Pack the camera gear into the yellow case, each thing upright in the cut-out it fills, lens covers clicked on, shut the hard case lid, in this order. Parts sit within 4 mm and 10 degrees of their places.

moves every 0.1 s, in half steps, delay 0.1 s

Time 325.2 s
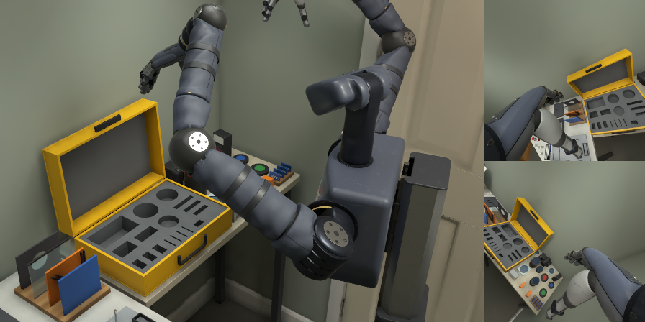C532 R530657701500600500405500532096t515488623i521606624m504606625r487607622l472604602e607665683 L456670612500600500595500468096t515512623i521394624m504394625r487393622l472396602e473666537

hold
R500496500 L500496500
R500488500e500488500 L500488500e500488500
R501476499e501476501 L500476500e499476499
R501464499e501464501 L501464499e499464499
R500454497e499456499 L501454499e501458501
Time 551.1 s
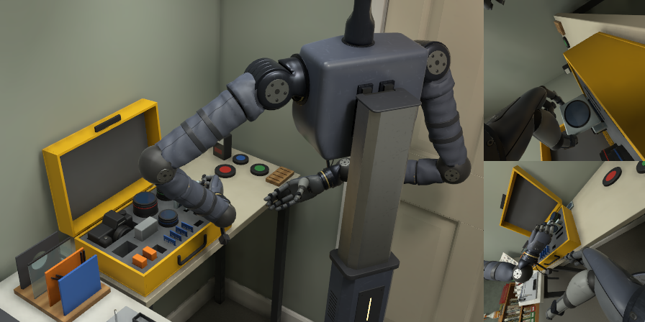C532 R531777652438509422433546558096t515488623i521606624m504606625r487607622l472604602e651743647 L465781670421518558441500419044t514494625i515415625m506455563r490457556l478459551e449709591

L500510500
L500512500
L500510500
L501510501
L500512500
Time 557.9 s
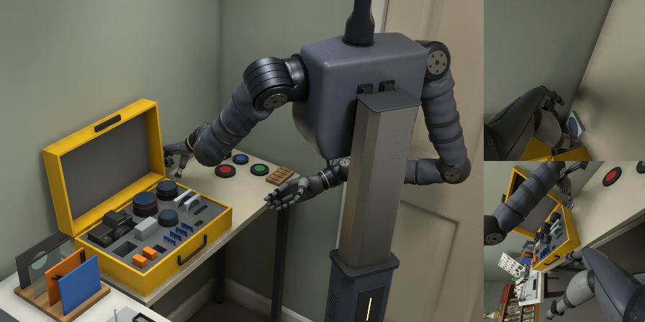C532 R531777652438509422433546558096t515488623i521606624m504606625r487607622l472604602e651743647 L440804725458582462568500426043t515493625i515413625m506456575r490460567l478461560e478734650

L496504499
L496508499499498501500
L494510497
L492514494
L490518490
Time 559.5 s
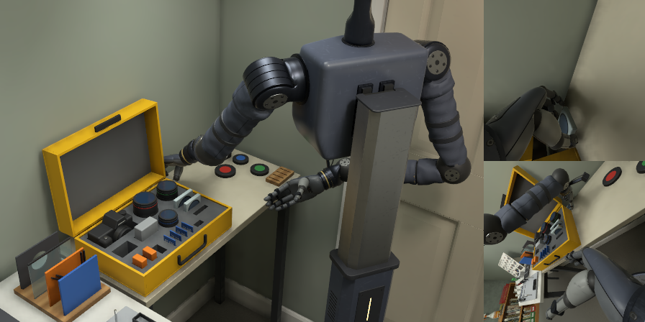C532 R531777652438509422433546558096t515488623i521606624m504606625r487607622l472604602e651743647 L435813721458582461569501427043t515493625i515413625m506456575r490460567l478461560e480734651

Lt500489500i500512500
hold
Lt500495500i500503500
Lt501491499i501510499m500500498r500500498l500500499
Lt502479497i503522496m500500497r500500497l501500497
Lt503469493i504532492m500500497r500500497
Lm500500497r500500497l501499497
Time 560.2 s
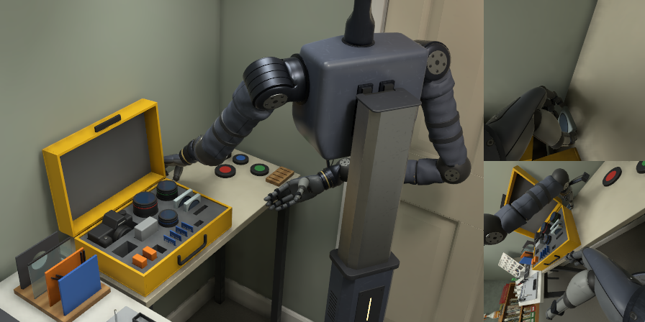C532 R531777652438509422433546558096t515488623i521606624m504606625r487607622l472604602e651743647 L435813721458582461569501427035t515488625i515420625m506456573r490460565l479461559e480734651

Lt502467492i503533491m500500497r500500497l501500497
Lm500500497r500500497l500500498
L500498500m500500497r500500497l500500498
L501498501
L506498506m500500497r500499497l500499498
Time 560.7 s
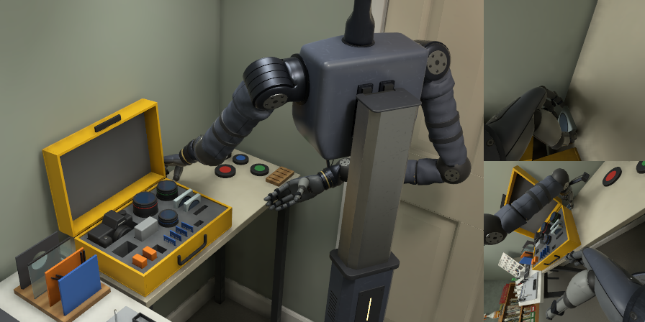C532 R531777652438509422433546558096t515488623i521606624m504606625r487607622l472604602e651743647 L435813721458582461569501427034t515487624i516420625m506456568r490460560l479460554e480734651

L514496517
L522496528m500500497l500499498
L527498535r499499498
L528496537
L530490521t503468493m500499498r500499499l500499499
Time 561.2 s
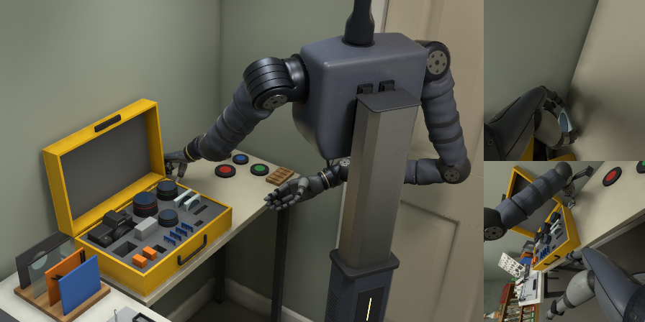C532 R531777652438509422433546558096t515488623i521606624m504606625r487607622l472604602e651743647 L439812726458582461569501427034t515487624i516420625m506456564r490459557l478459552e483733657

L535484502
L558488485r500498499e500520469
L582492481500498500500
L598498482500496500500
L602502489500494500500
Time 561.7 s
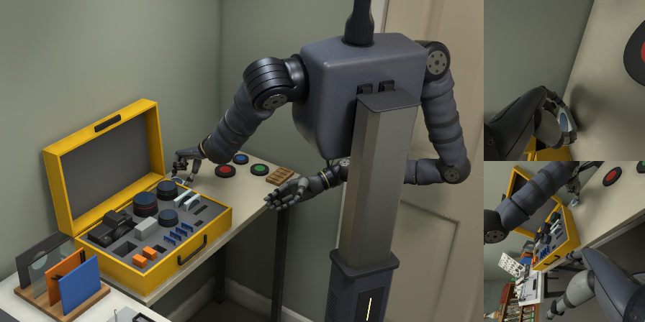C532 R531777652438509422433546558096t515488623i521606624m504606625r487607622l472604602e651743647 L453810727458582461569501428034t515487625i516420625m506455562r490457556l478458551e486736654

L603504496500494500500
L599506501500494500500
L583508502
L564510502497496500500
L542510500
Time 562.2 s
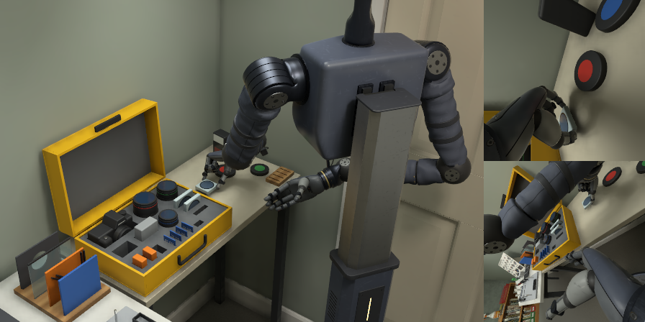C532 R532777652438509422433546558096t515488623i521606624m504606625r487607622l472604602e651743647 L481811726460582460572501431034t515487625i516420625m506455562r490457556l478458551e502739656

L525508500500498500500
L511506500
L506504500
hold
hold
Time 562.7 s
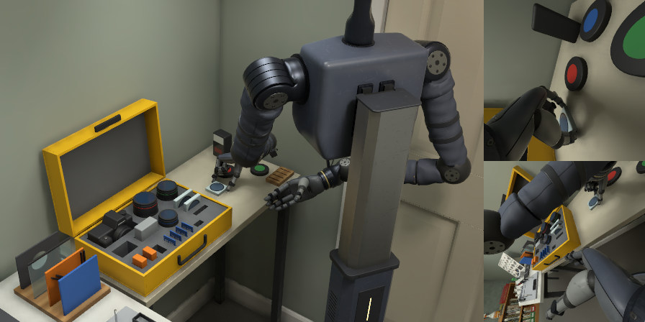C532 R531777652438509422433546558096t515488623i521606624m504606625r487607622l472604602e651743647 L486813726461582459573501432034t515487625i516420625m506455562r490457556l478458551e505739657

hold
Lt502483498i501517498
L499498499t499500500i500501500
Lt500501500i500499500
L500498500t500502500i500497500
L500496500t500503500i500497500
L501494501t500508499i500493500m500501503r500501502l500501501
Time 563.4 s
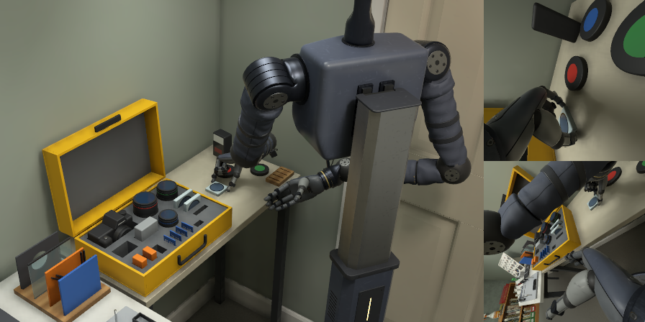C532 R531777652438509422433546558096t515488623i521606624m504606625r487607622l472604602e651743647 L486813725461582459573501432039t515490625i516417625m506455562r490457556l478458551e504739657

L500484500499502499500t500507500i500493500m500502507r500504503l500500503
L499474499501506496500t500504500i500496500m500502507r500501505l500501504
L496478499501516490500t500500501m500500506r500501504l501503504
L493488496501526484500t500499500m500499505r500499505l501502505e451508459
L493492496500530480500t500499500m500499504r500501505e448506456
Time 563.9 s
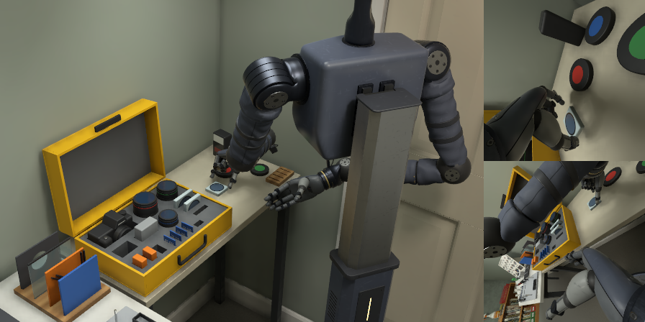C532 R532777652438509422433546558096t515488623i521606624m504606625r487607622l472604602e651743647 L486808726461584461569499428048t515497625i515411625m506457570r490459560l478460555e500741652

L493494496500532480500e451504456
L494496497502532482500r500500502l500500502
L494496497502530482500r500500501
L493496496500530480500
L492496497502532479500
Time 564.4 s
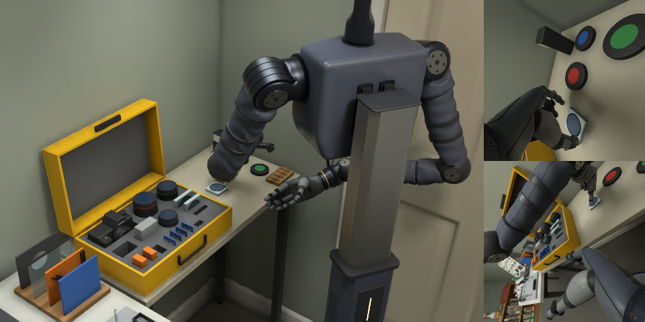C532 R532777652438509422433546558096t515488623i521606624m504606625r487607622l472604602e651743647 L484807725468591473542488410047t515496625i515411625m506456574r490460566l478461560e485741640

L492498497503532480500
L492498497502530482500
L492498497502530482500
L492498497502530479500
L493498499502532479500
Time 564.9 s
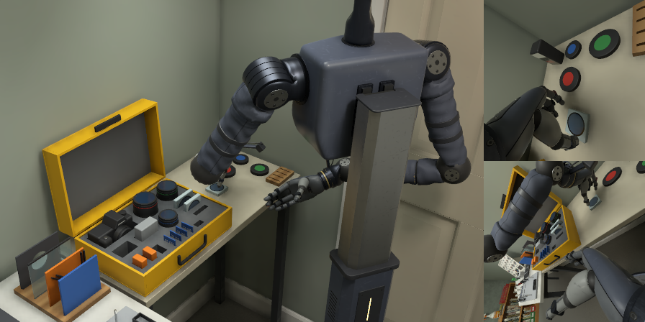C532 R531777652438509422433546558096t515488623i521606624m504606625r487607622l472604602e651743647 L482807724478596482512485402047t515496625i515411625m506456574r490460566l478461560e474737633

L493498499502532482500
L492500497502530482500
L492500497502530479500
L490500499502532479500
L490500499500532480500
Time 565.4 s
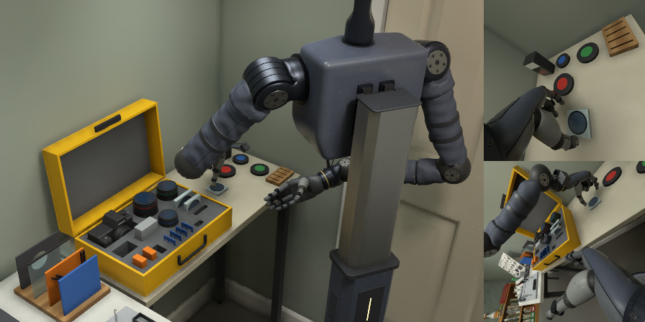C532 R531777652438509422433546558096t515488623i521606624m504606625r487607622l472604602e651743647 L481807724491599488480487403047t515496625i515411625m506456574r490460566l478461560e464731632

L492500497500530480500
L492500497500530480500
L493502499500532480500
L493502499503530480500
L494502500503526483500
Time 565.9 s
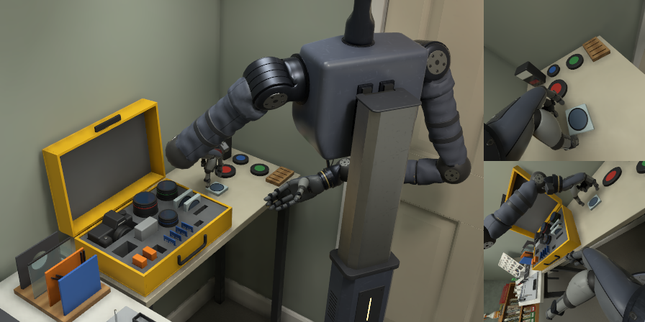C532 R531777652438509422433546558096t515488623i521606624m504606625r487607622l472604602e651743647 L479807724505599489451493413047t515496625i515411625m506456574r490460566l478461560e461727637

L497502500501522487500
L499502501501516490500
L499502501500510494500
L500502500500504497500
hold
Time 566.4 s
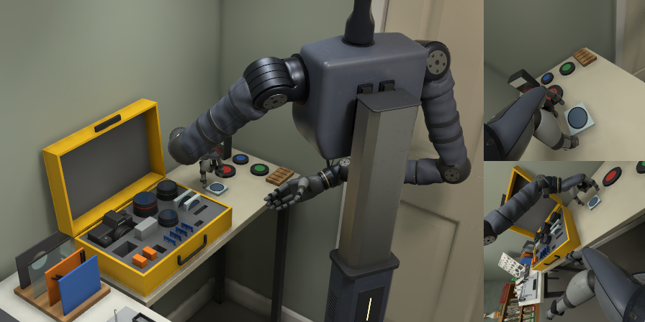C532 R531777652438509422433546558096t515488623i521606624m504606625r487607622l472604602e651743647 L478807724513599489438500421047t515496625i515411625m506456574r490460566l478461560e463727641

hold
hold
L500508497500498500500
L500516497499496499500
L499524499
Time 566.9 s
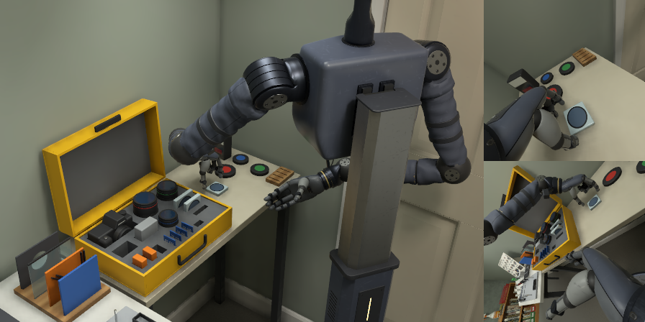C532 R531777652438509422433546558096t515488623i521606624m504606625r487607622l472604602e651743647 L478809724514598489439500420047t515496625i515411625m506456574r490460566l478461560e464728641

L500524500500500500500
L500518500
L500512500
hold
hold
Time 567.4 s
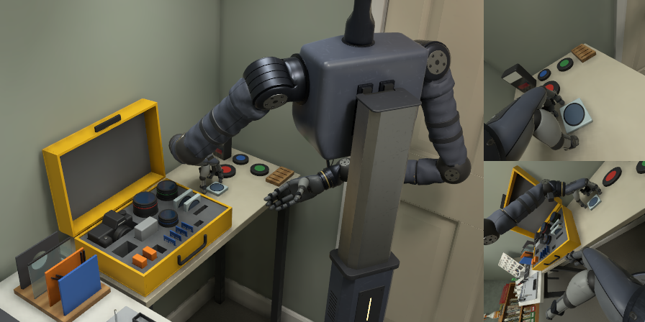C532 R531777652438509422433546558096t515488623i521606624m504606625r487607622l472604602e651743647 L478813724514598489439500420048t515496625i515411625m506456574r490460566l478461560e466729643

Lt500499500
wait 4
L500502500
hold
hold
Lt500492500i500508500
Lt500489500i500512500
Li500512500
L503502500t500490500i500512500
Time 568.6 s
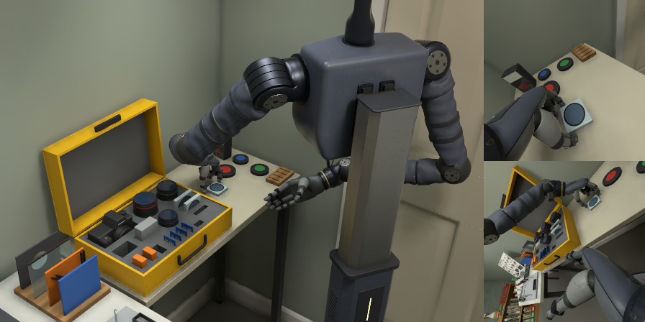C532 R532777652438509422433546558096t515488623i521606624m504606625r487607622l472604602e651743647 L478813724514598489439500420037t515490625i515420626m506456574r490460566l478461560e466729644

Lt500495500i500505500
Lt501483498i502516497m500500498r500500498l501500498
Lt502470494i503527493m500500497r500500497
L500502500t502468493i503530492m500500497l501500497
L500490500501500501500t502465492i503531491m500500497r500500497l501500497
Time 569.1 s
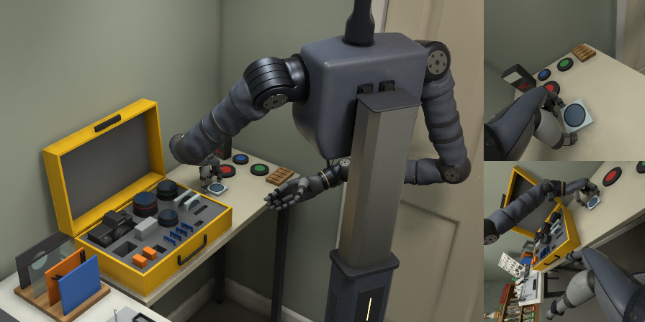C532 R531777652438509422433546558096t515488623i521606624m504606625r487607622l472604602e651743647 L478813724514598489439500420035t515489624i515422625m506456571r490460563l479461558e466729644

L501470499504500504500m500500497r500500497
L500448492508500511500m500500497r500500497l500500498e455480452
L500432480515500521500t502467493m500500497r500500497l500500498
L503430469521500527500
L504440462522500528500m500500497r500499497l500499498
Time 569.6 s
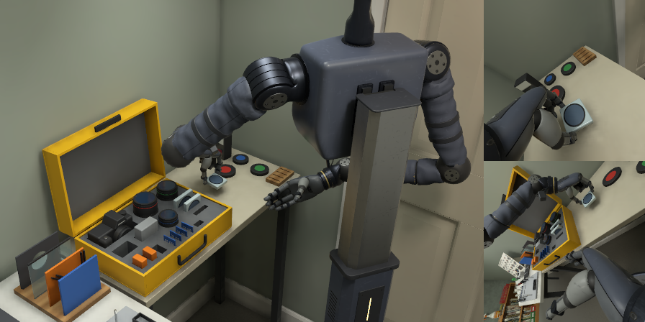C532 R531777652438509422433546558096t515488623i521606624m504606625r487607622l472604602e651743647 L478802721502600498439499420034t515488624i514422625m506456567r490460559l479461554e458725634

L504450459522500528500
L506458458524500530500
L504464456524500530500t502466492m500499498r499499499l500499499
L504468453524500530500
L503472449522500531500
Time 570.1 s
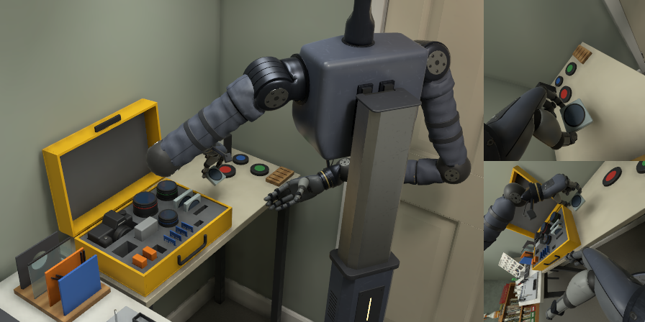C532 R531777652438509422433546558096t515488623i521606624m504606625r487607622l472604602e651743647 L478789709472594521440500420035t515488624i514422625m506455563r490459557l478459552e451719609

L503476449522500531500i505532491r500499499l500499499
L502478448522500531500
L502482445522498531500
L502486445522498531500
L503488443524500533500
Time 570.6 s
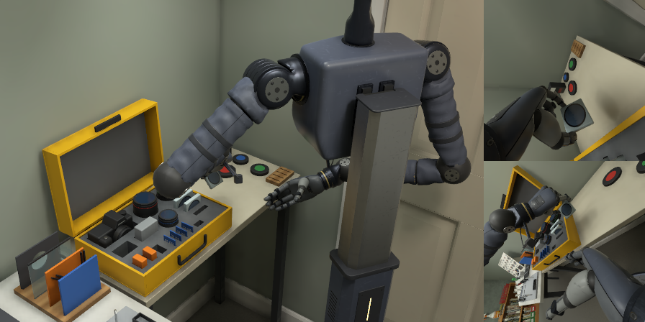C532 R531777652438509422433546558096t515488623i521606624m504606625r487607622l472604602e651743647 L478782696448576539440500420035t514488624i517422625m506455563r490458556l478458551e460721587

L500490441524500533500
L499494439524498533500
L497498443522498531500
L496502448520498528500
L493504453518500527500
